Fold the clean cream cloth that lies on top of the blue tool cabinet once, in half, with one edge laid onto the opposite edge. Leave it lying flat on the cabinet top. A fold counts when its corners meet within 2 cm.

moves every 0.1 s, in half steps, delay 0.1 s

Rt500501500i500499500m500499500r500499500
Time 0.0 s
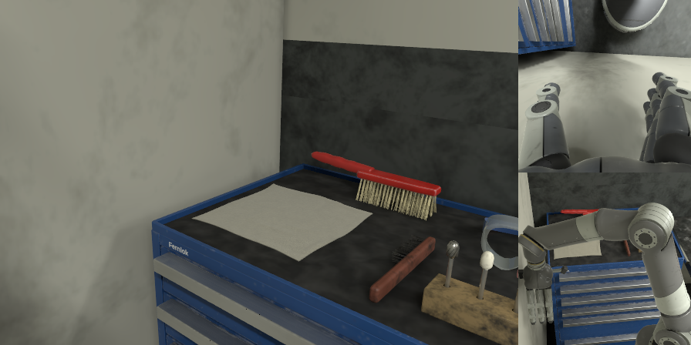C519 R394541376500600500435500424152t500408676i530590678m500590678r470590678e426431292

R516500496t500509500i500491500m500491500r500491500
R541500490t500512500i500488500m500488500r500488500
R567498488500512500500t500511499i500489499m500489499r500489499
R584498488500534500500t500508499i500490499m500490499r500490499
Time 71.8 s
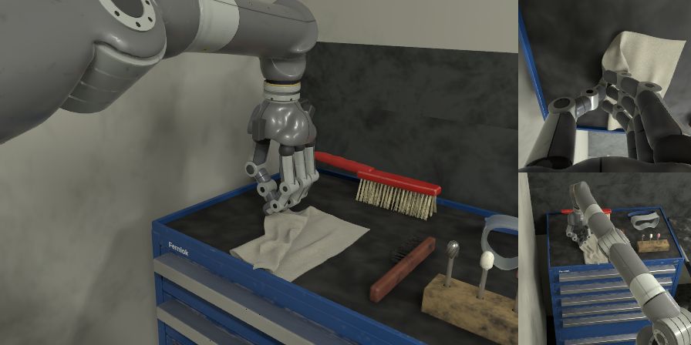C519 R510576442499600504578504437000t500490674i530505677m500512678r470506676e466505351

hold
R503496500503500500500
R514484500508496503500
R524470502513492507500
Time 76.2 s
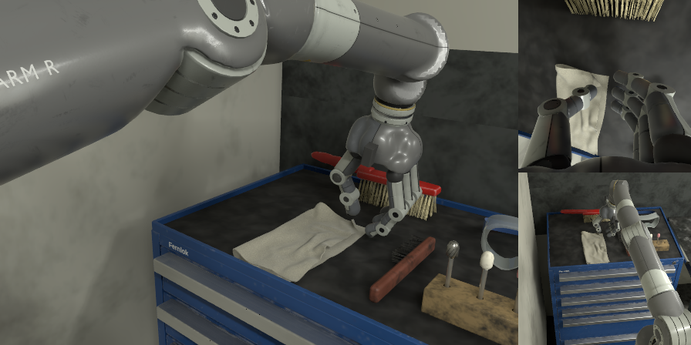C519 R547577433495597524580518443027t500473676i530525678m500524678r470525678e486503341

R469450488486508497500
R451450487482510498500
R435456485477512500500
R425468484473512501500
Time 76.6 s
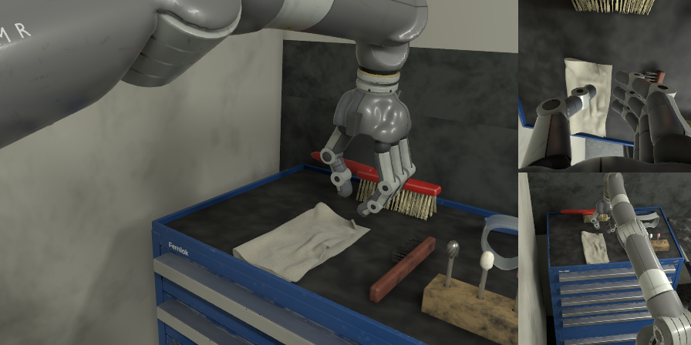C519 R541568431498599516577511437028t500473676i530525678m500525678r470525678e480497343

R434482484477508500500
R451492487486502497500
R472496491493500499500
hold
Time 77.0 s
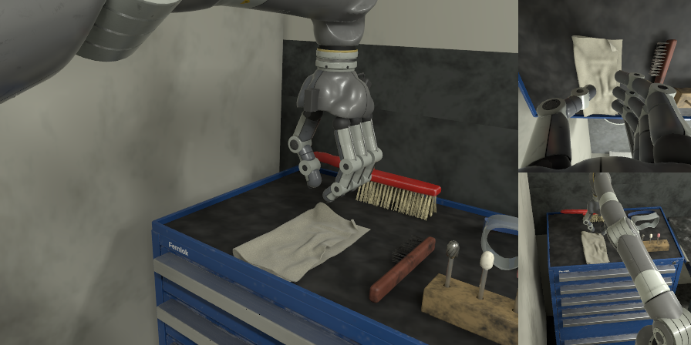C519 R528563428500600502573501432028t500473676i530525678m500525678r470525678e470493346

hold
hold
hold
hold
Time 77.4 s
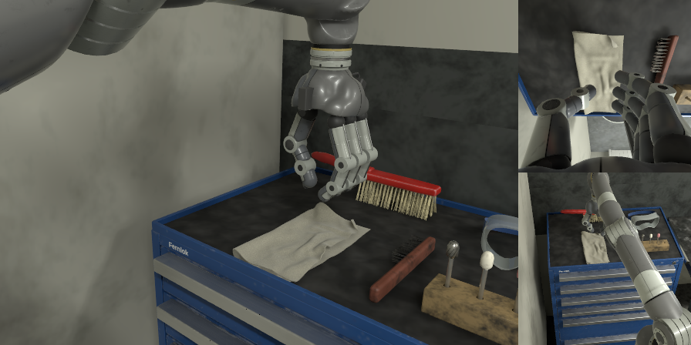C519 R527563427500600501573500432028t500473676i530525678m500525678r470525678e470493346

hold
hold
R497500500
hold
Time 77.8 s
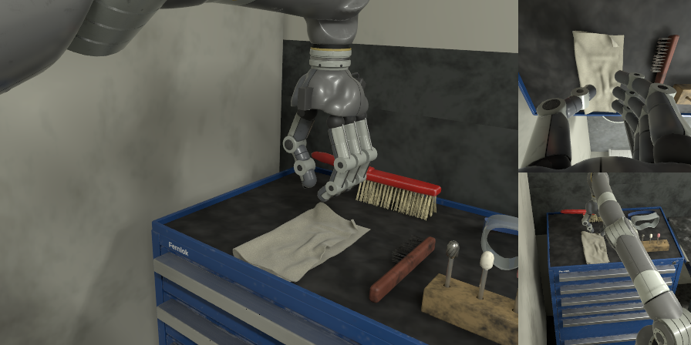C519 R527563427500600500573500432028t500473676i530525678m500525678r470525678e470493346

hold
hold
R504506513501484493500t500505500i500495500m500494500r500495500
R507514527504468487500
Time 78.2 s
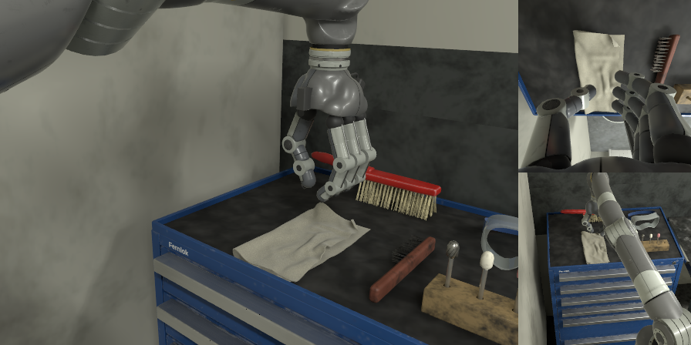C519 R527563428501600501574500433028t500473676i530525678m500525678r470525678e469493346

R507522538506458483500t500505500i500495500r500495500
R511524542506454480500t500503499i500498499m500498499r500499499
R511528540507452479500t500507498i500496499m500496499r500497499
R510534535510450479500t500503500i500499500m500499500r500499500
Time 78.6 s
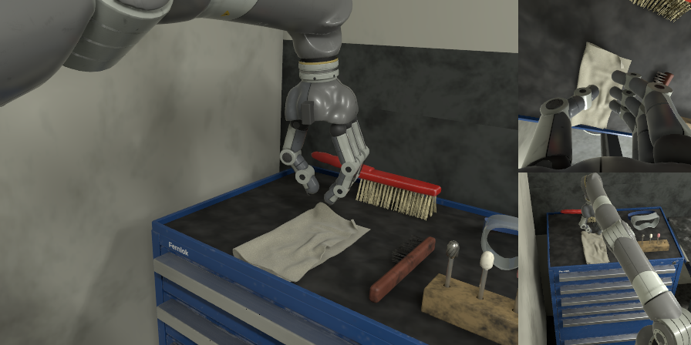C519 R529568436512599506591491460017t500478676i530520678m500519678r470520678e468496348

R505536528509454480500t500506498i500497499m500497499r500497499
R504536521507458482500t500498501i500500501m500502501r500500501
R504534513507464484500
R503532509507470487500e475480500
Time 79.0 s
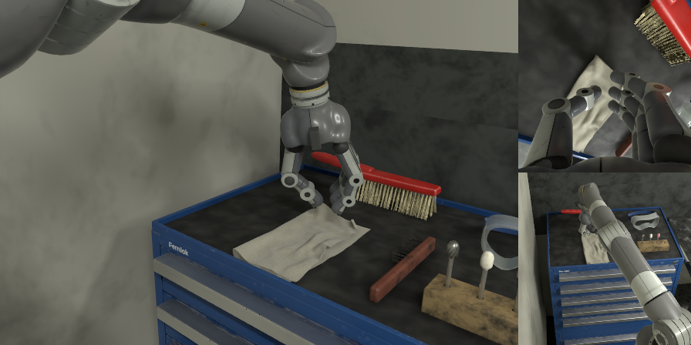C519 R531576442522596517598480492012t500482675i530518678m500517678r470519678e462493349

R501524504504482493500m500501500e484494501
R500522500e496502501
R501520499501500499500
R501514499
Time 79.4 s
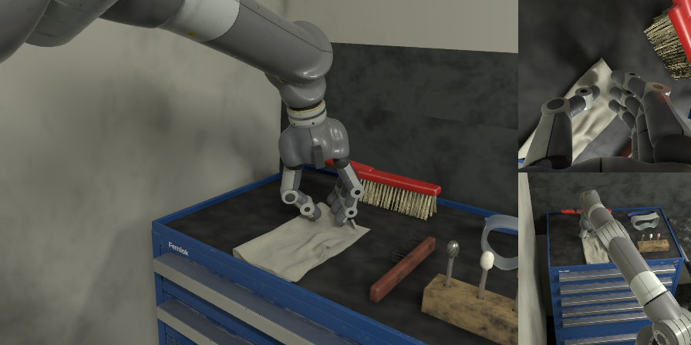C519 R531582443523595522597476502016t500480676i530519678m500519678r470519678e460491349

R499508499
R500506500
R500506500
Rt500498501
Rt500497501
hold
Rt500493502i500504500m500503500r500503500
R506506500499500504500t500492502
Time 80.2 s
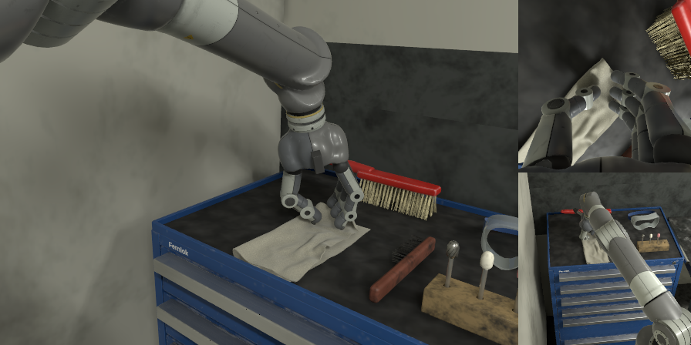C519 R531583443524595522597475502015t500481675i530519678m500519678r470519678e459492349

R508506500497498508500t500491502m500503500r500503500
R511506500499498507500t500487501i500505500m500505500r500505500
R510506499i500503500m500503500r500503500
R507506499t500485501i500507500m500507500r500507500
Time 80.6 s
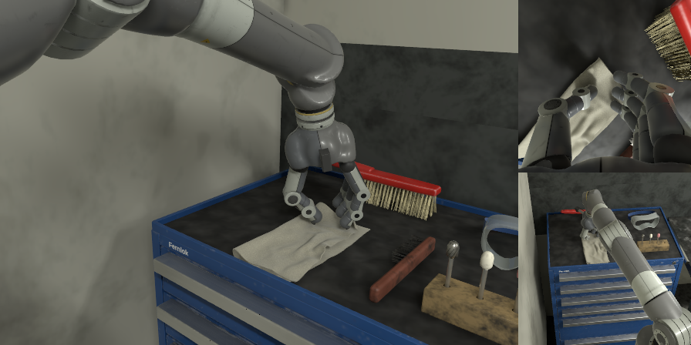C519 R533583443520596522598479503026t500474676i530524678m500524678r470524678e463494349

R506506500t500488501i500504500m500504500r500504500
R508506500500500506500t500484501i500507500m500507500r500507500
R508508500500500508500i500504500r500504500
R510508501499498510500t500484500i500507500m500507500r500507500
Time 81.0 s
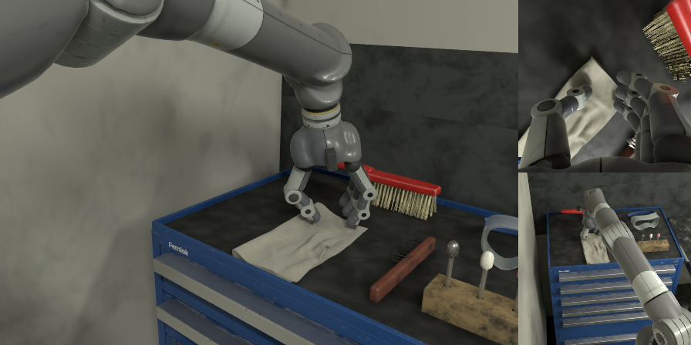C519 R534582443517596522598482503042t500464675i530530679m500530678r470530678e466496349

R508510500499498510500t500486500
R508510500500498508500t500485500i500507500m500507500r500507500
R508508500499498507500t500488500i500506500m500507500r500506500
R508508500t500489500i500507500m500507500r500507500
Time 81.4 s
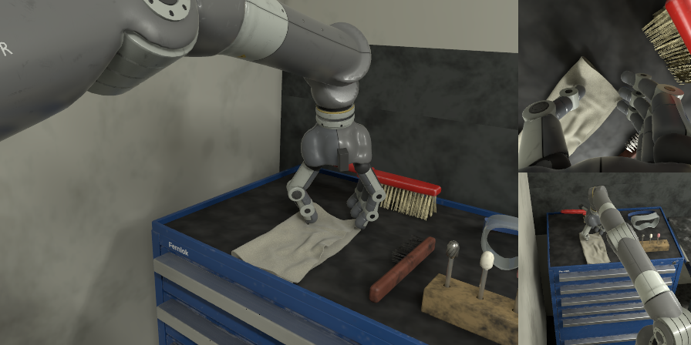C519 R536583443510597522599489504062t500452675i530537679m500537678r470537678e473501348

R507508501500500503500t500491500i500506500m500506500r500506500
R504506501
R506506500t500497501
Rt500500501
